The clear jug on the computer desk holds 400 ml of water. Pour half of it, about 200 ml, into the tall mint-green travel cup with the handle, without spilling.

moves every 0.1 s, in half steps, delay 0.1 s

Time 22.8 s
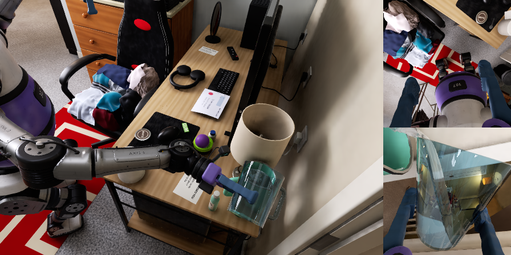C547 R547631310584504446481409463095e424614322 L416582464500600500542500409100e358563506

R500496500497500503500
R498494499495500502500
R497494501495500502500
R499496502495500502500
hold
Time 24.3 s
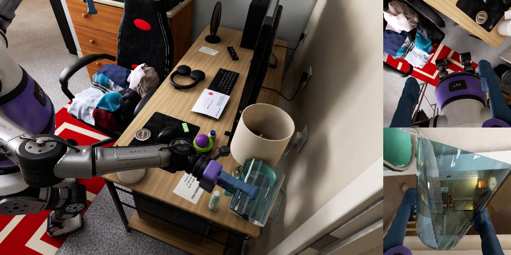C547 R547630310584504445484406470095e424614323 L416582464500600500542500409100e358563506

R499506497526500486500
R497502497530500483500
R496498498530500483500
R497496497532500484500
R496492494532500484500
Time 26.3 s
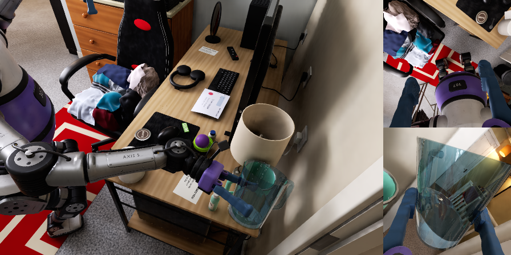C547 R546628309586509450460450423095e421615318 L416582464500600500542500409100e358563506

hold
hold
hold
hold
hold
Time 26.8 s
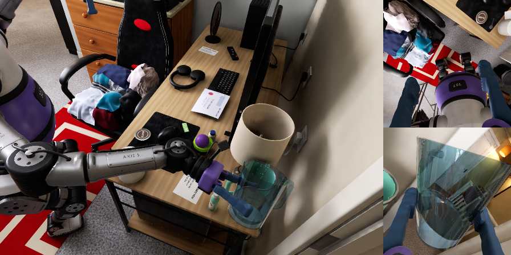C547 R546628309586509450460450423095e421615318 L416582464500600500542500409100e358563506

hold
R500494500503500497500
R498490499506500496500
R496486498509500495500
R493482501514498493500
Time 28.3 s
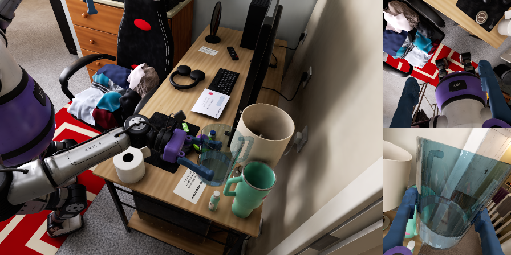C547 R521620336596511473474485404095e405614301 L416582464500600500542500409100e358563506

R444512589508482497500
R447514592507482499500
R452518595505482498500
R456522596505482498500
R459524598504482500500e524498520 Le498500499
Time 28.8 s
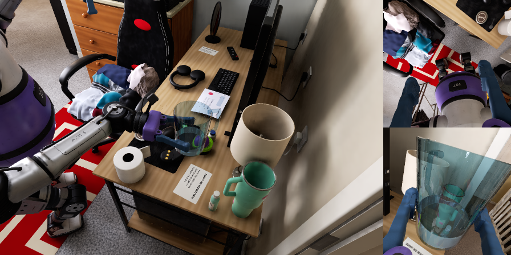C547 R506625361599510490491492401095e406616302 L416582464500600500542500409100e358562506

R464524598504482500500
R467526599504482500500
R468532598502482501500
R471534597502482501500
R472534595503482499500
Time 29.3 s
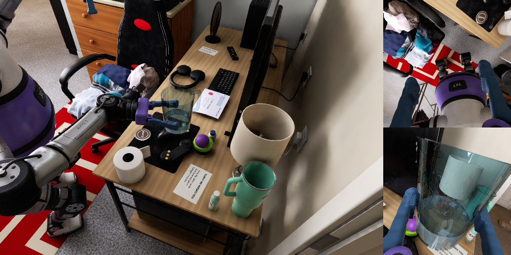C547 R496633388599511507508496400095e415617311 L416582464500600500542500409100e358562506

R471532597503482499500e537512548
R469532596502482501500e536508550
R470534594502482501500
R472536595502482501500
R476538595502484501500
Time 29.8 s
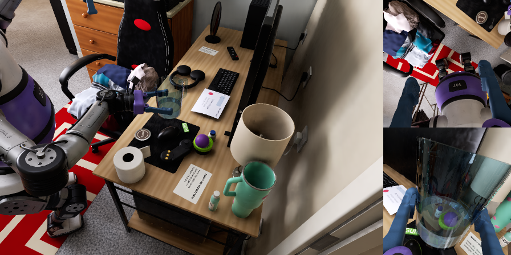C547 R488643415596511524524498403095e425622325 L416582464500600500542500409100e358562506

R476540595503484499500
R479540594503484499500e525524565
R480542592502484501500e522522567
R482546591500484500500e517524567
R483550589500484500500
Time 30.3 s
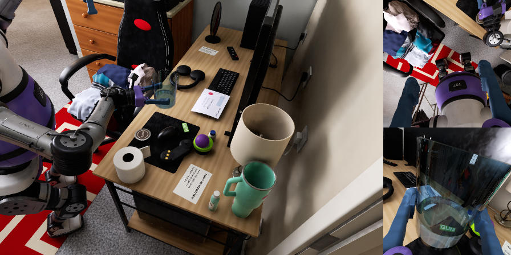C547 R482654441592510538539500408095e431629344 L416582464500600500542500409100e358562506

R487550586500484500500
R488554583500484500500
R490556575500486500500
R490558564500490500500
R493560548500492500500
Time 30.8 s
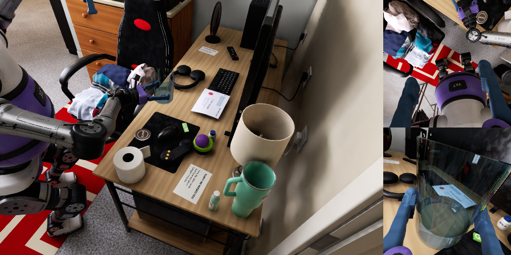C547 R479670464586510550551500414095e432639362 L416582464500600500542500409100e358562506

R497560531500494500500e491528533
R497554516e492522523
R499548506499498502500
R499540502
R500532500500500500500
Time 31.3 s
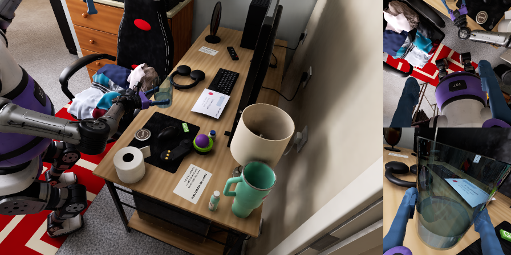C547 R478685471584511554554500416095e429646368 L416582464500600500542500409100e358562506

R501524498
R499518497
R500508500
R500502500
hold
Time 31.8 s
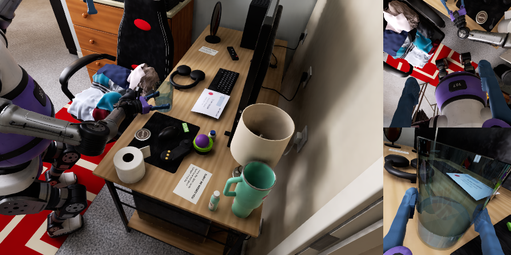C547 R478690471584510554554500416095e428648369 L416582464500600500542500409100e358562506

hold
R500502500500500500514
hold
hold
R500502500
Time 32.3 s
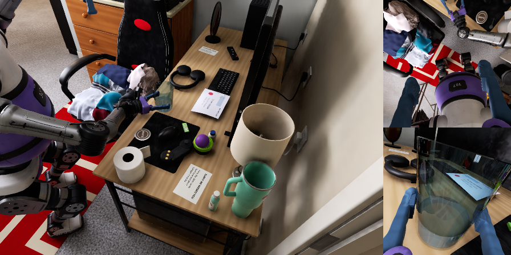C547 R478690471584510554554500416100e428649369 L416582464500600500542500409100e358562506

R496500498
R492498494
R484498488
R473496483
R464494477
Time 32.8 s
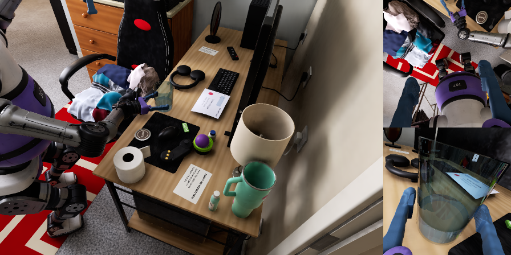C547 R475690469584510554554500416100e428649366 L416582464500600500542500409100e358562506

R460494473
R455492473e501496474
R455488473e502492477
R458480472
R455472473
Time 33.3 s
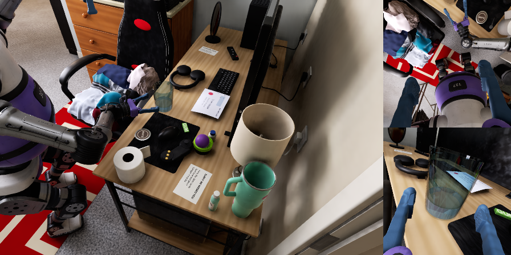C547 R463687461584510554554500416100e428648358 L416582464500600500541500409100e358562506

R459470474
R466472478
R474478484
R484486488
R492492494
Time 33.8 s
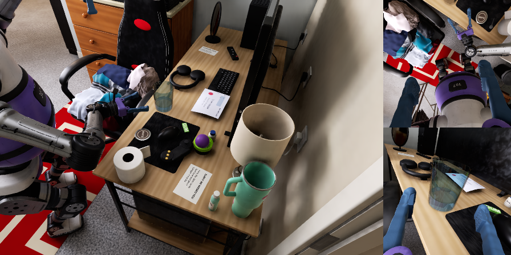C547 R454680455584510554554500416100e428646353 L416582464500600500542500409100e358562506

hold
hold
hold
hold
hold
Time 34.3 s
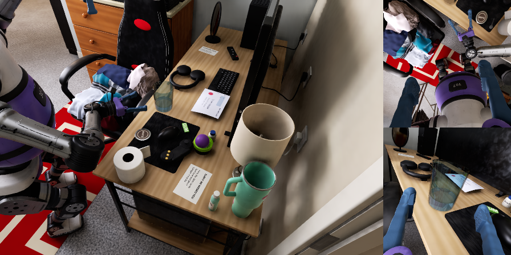C547 R453679454584510554554500416100e428646353 L416582464500600500542500409100e358562506

hold
hold
hold
hold
hold
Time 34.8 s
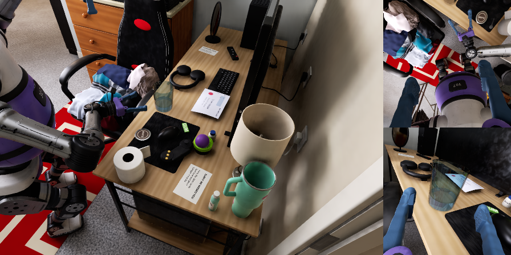C547 R453679454584510554554500416100e428646353 L416582464500600500542500409100e358562506

hold
hold
hold
hold
hold
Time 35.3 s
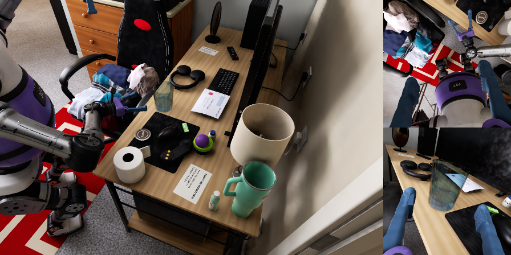C547 R453679454584510554554500416100e428646353 L416582464500600500542500409100e358562506

done
